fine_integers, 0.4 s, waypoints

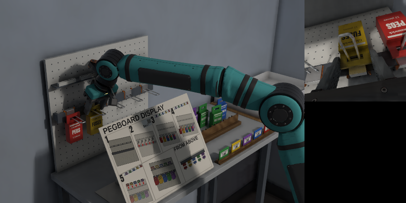R 815 435 1057, 50 8 -86, -15 99 0, 54. Camera -416 1041 1672, 75 -53 -40, -57 -82 0
81548,43538,105721,-2017,26085,535,5439

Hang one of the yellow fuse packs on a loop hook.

81464,43510,105869,-2016,26084,532,7239
